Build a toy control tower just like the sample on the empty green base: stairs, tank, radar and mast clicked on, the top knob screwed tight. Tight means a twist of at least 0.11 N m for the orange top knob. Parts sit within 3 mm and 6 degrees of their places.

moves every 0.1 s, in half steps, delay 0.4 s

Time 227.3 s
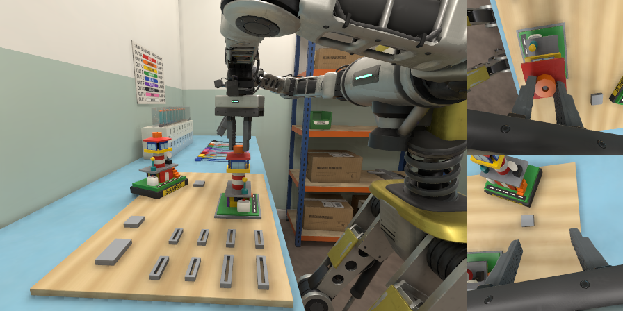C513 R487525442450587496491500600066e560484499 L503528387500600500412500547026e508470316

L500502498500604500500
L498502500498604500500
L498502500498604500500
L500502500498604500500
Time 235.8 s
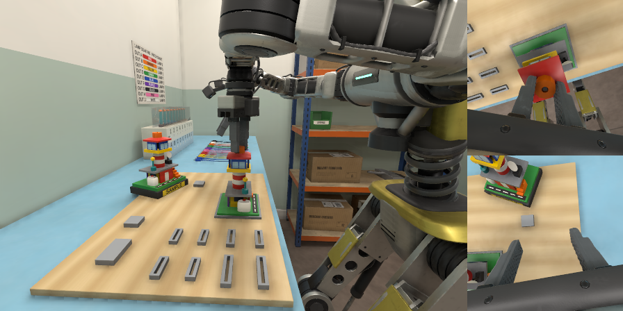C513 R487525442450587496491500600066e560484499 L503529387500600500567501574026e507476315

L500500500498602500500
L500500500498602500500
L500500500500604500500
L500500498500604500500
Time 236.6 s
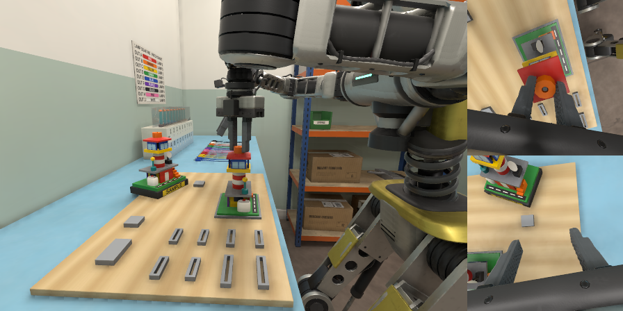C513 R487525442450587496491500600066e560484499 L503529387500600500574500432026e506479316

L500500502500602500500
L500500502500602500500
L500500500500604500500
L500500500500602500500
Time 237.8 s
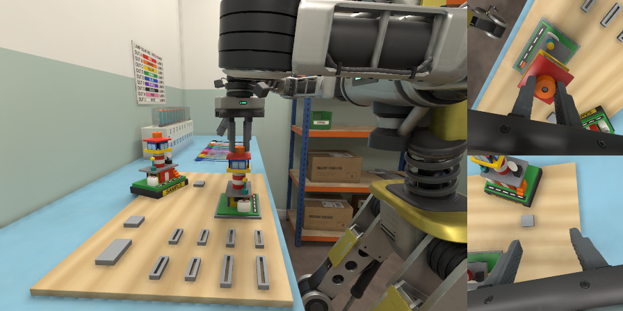C513 R487525442450587496491500600066e560484499 L503529387500600500404500470026e506482316

L500500500500420500500
L500500500500404500500
L500500500500398500500e500492500
L500500500500396500500
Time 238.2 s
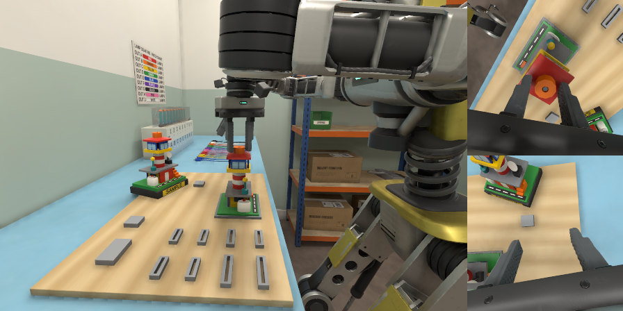C513 R487525442450587496491500600066e560484499 L503529387500600500407500462037e506482316

L500500500500396502500
L500502500500396500500
L500500500500398500500
L500498498500398500500
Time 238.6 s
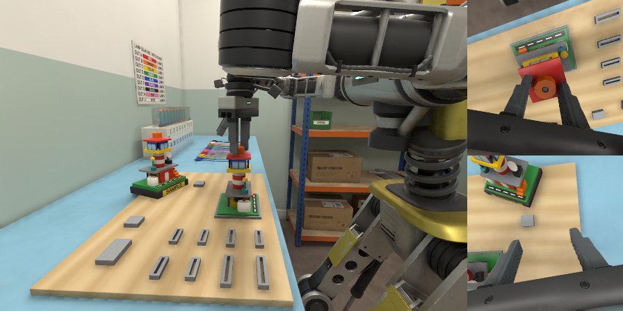C513 R487525442450587496491500600066e560483499 L503529387500600500452500412037e506481316

L500498500500396500500e501488496
L500500500500396500500
L500498502500396502500
L500498500500396502500
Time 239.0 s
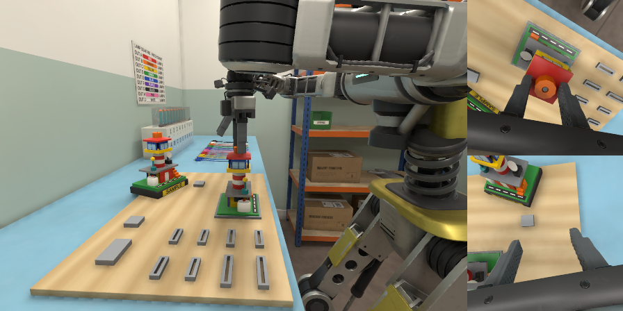C513 R487525442450587496491500600066e560483499 L503529387500600500529500404037e506481316

L500500500500398500500
L500502500502398500500
L500502502500396500500
L500500500500396500500
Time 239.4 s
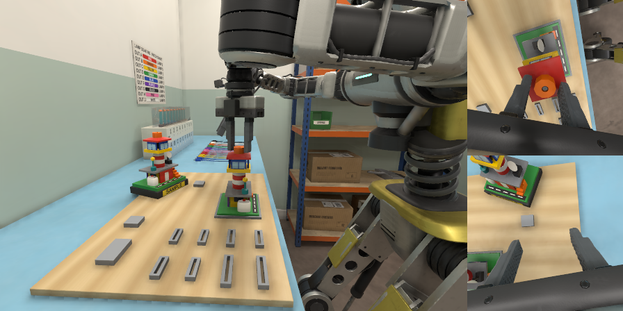C513 R487525442450587496491500600066e560484499 L503529387500600499589500454037e506478316

L502500500500396500500
L502500500500396500500
L500500500500398500500
L500500500500398500500
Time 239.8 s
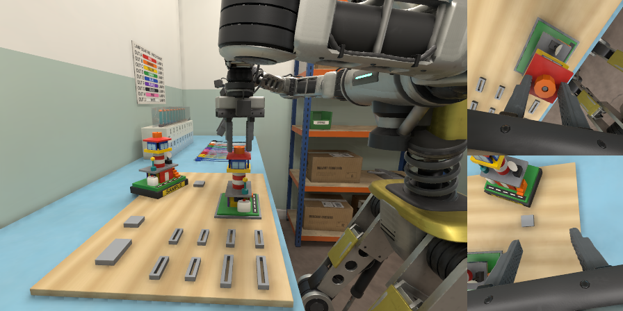C513 R487525442450587496491500600066e560484499 L503529387500600499595500530037e507477316

L500500500500396500500
L500500500500396500500
L500500500500396500500e502484502
L500500498500396500500
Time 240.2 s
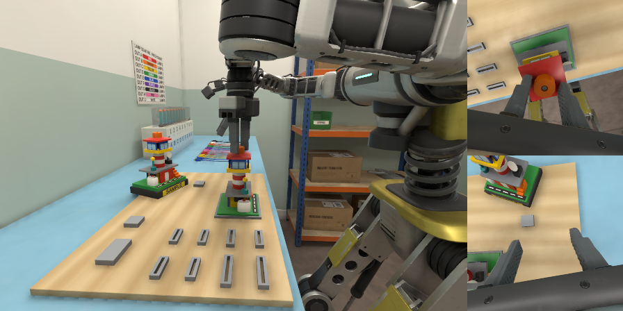C513 R487525442450587496491500600066e560484499 L503529387500600500546500589037e507476315

L498500500500398500500
L498500500500400500500
L500498500498412500500
L500498500500430500500
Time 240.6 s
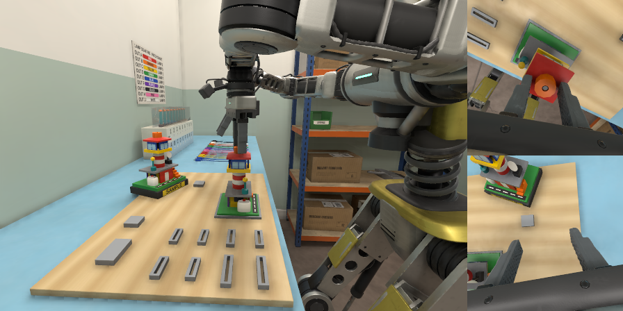C513 R487525442450587496491500600066e560484499 L503529387500600500468500595037e507474315

L500500500500460500500
hold
hold
L500500500500500500483
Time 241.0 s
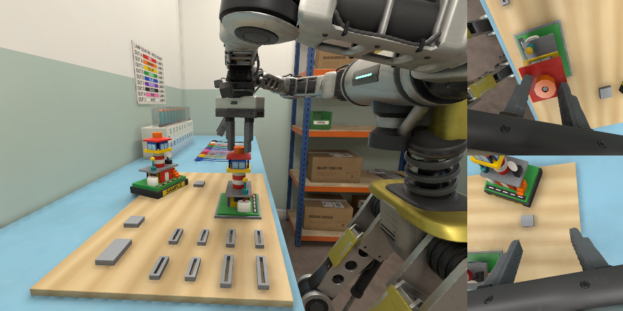C513 R487525442450587496491500600066e560484499 L503529387500600500413500549037e507471315

hold
hold
hold
L500500500500506500500
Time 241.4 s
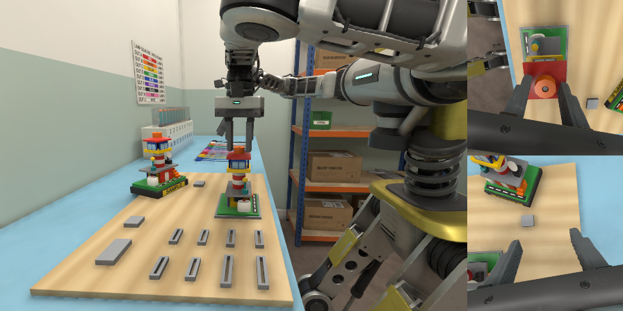C513 R487525442450587496491500600066e560484499 L503529387500600500405500533037e508471315

L500500500500530500500
L500500500500558500500
L500502500500580500500
L502502500500596500500
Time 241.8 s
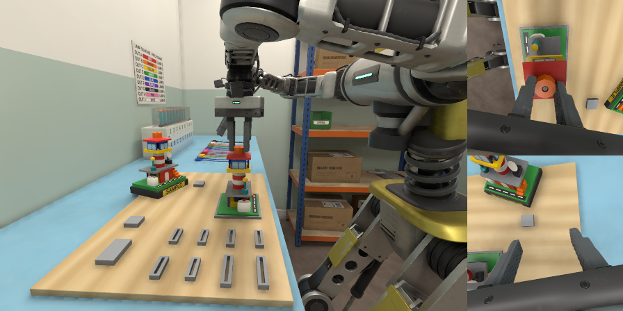C513 R487525442450587496491500600066e560484499 L503529387500600500406500533026e508471315

L502502500500604500500
L500502500500604500500
L500502500500604500500
L502500500500606500500
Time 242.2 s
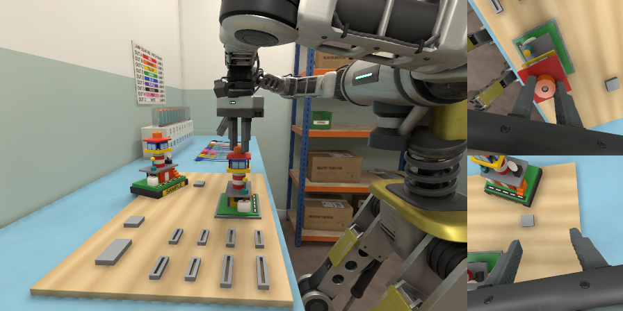C513 R487525442450587496491500600066e560484499 L503529387500600500432500573026e507472315

L500500500500606500500
L500502500500604498500
L500502500500604498500
L502502500500604500500
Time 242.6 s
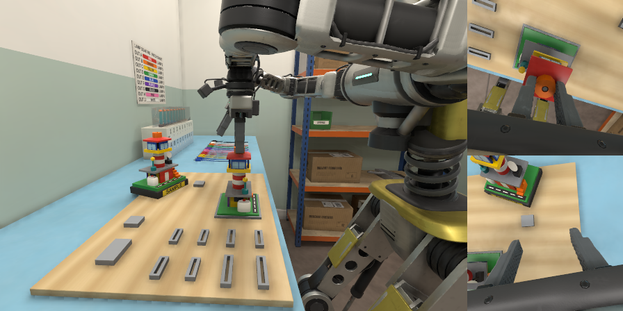C513 R487525442450587496491500600066e560484499 L503529387500600500505500600026e507475315

L500502500500604500500
L500502500500606500500
L500502502500606500500
L500502502500606500500
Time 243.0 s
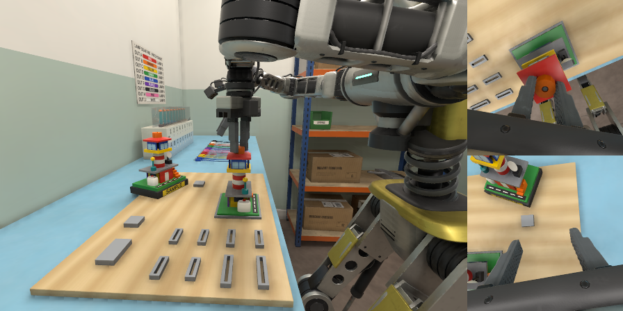C513 R487525442450587496491500600066e560484499 L503529387500600500575500566026e507477315

L500502500500606500500
L500502500500604500500
L500502500498590500500
L500502500500572500500
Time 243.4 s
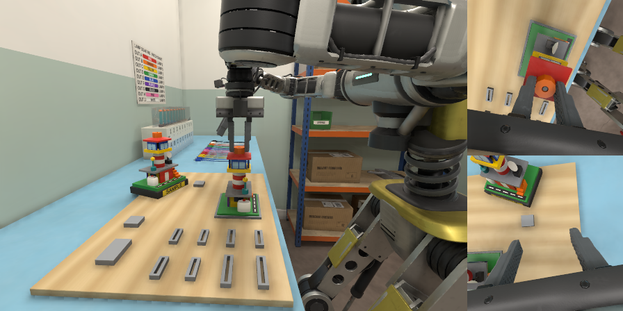C513 R487525442450587496491500600066e560484499 L503529387500600500600500492026e506479315

L500500500500544500500
L500500500
hold
L500500500500502500504
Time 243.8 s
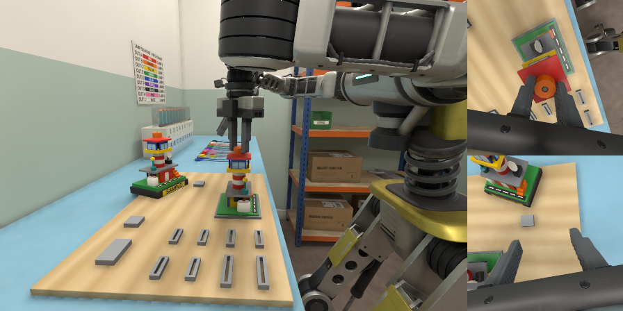C513 R487525442450587496491500600066e560484499 L503529387499600500571500429028e506480316

hold
hold
L500500500500522500500
L500500500500542500500
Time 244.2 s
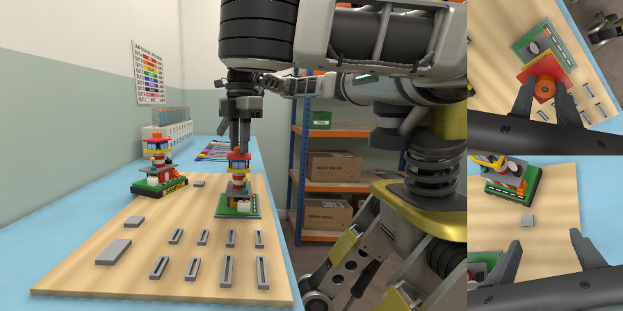C513 R487525442450587496491500600066e560484499 L503529387499600500561500421027e506480316

L500500500500550500500
L502500500500546500500
L500500500500528500500
L500500500
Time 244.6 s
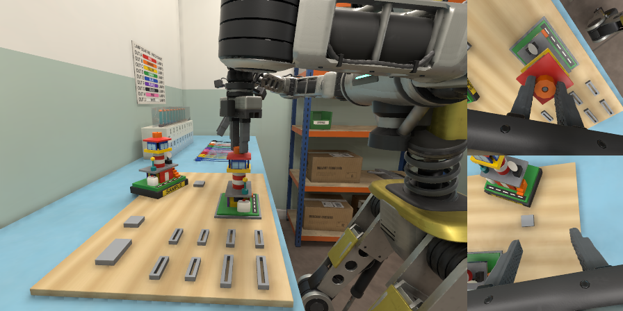C513 R487525442450587496491500600066e560484499 L503529387499600500552500415027e506480316

hold
hold
L500500500500502500515
L500500500500502500511
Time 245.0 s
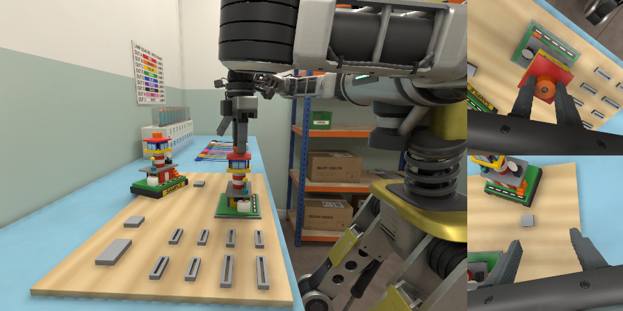C513 R487525442450587496491500600066e560484499 L503529387499600500528500404026e506481315

hold
hold
hold
L500496500
L500492500
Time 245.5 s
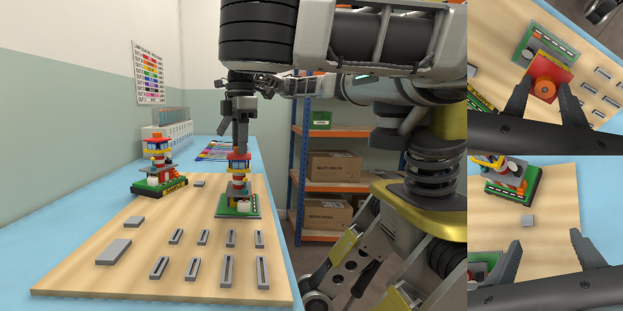C513 R487525442450587496491500600066e560484499 L503529387499600500528500404037e506481315

L500490500
L500488500
L500484498
L499476490
L497468476
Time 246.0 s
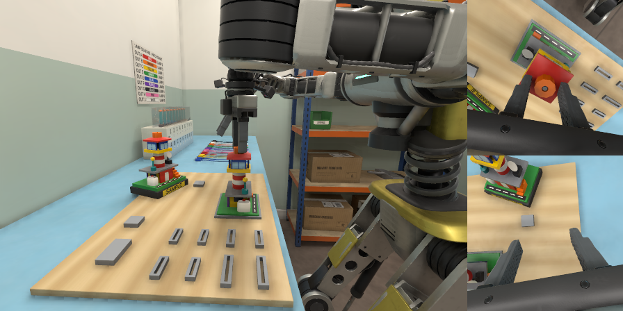C513 R487525442450587496491500600066e560484499 L503528387499600500527500404037e506480315

L501458458
L506452437
L510454424
L508462420e525468426
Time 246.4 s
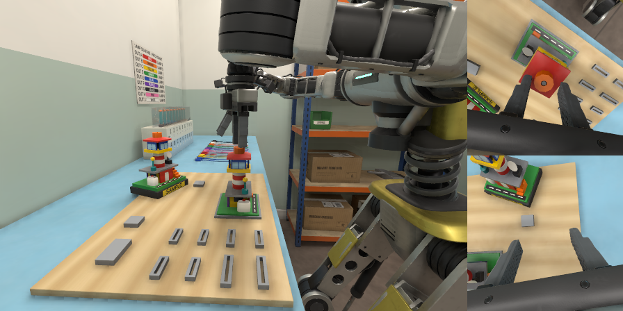C513 R487525442450587496491500600066e560484499 L503524386499600500527500404037e507478315

L506474423e531464425
L505484427e530482434
L504494439e525498444
L503502457
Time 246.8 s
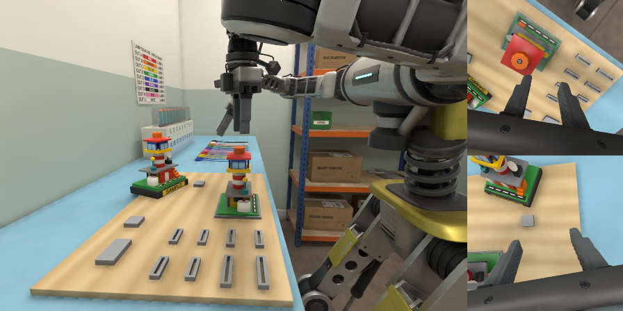C513 R487525442450587496491500600066e560484499 L504514374499600501527501404037e509474303

R500500500 L501504476
hold
hold
L500500500
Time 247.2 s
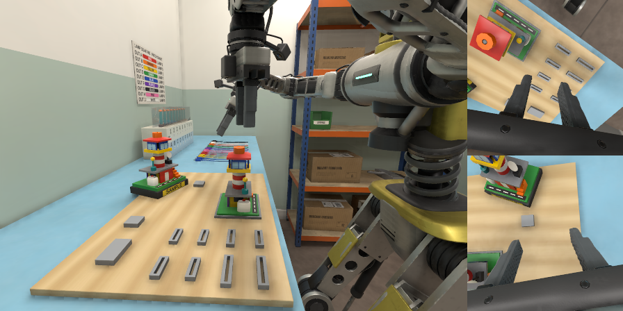C513 R487525442450587496491500600066e560484499 L505510358499600501527501404037e515470288

hold
hold
hold
hold
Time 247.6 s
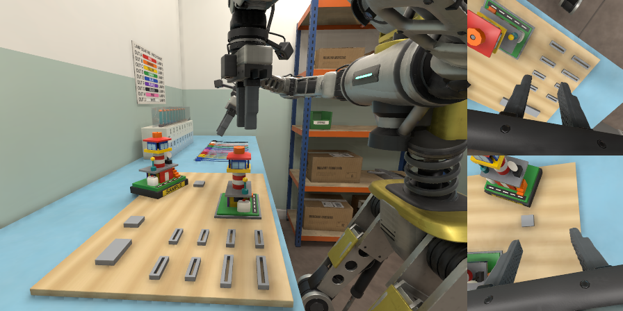C513 R487525442450587496491500600066e560484499 L505511355499600500527501404037e517471285

hold
hold
hold
hold
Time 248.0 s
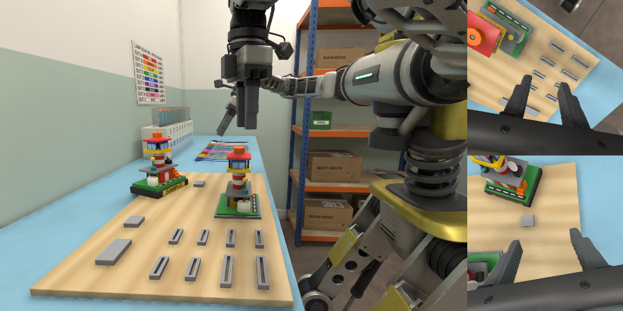C513 R487525442450587496491500600066e560484499 L505511355499600500527500404037e517471285

hold
